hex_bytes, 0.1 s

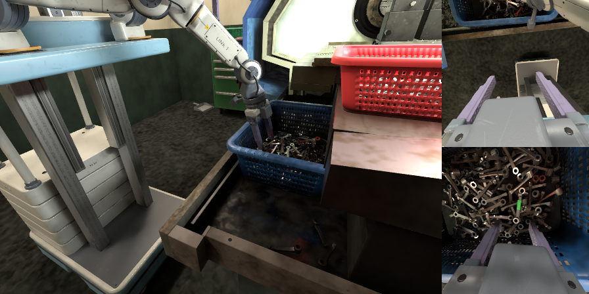R 137 354 631, 27 96 2, -65 21 -73, 54. L -36 11 790, 0 100 0, -45 0 -89, 80. Camera 1113, -3 51 86, 100 5 0

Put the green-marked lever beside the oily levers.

7E68266EF80B80680115E800800800800800800000
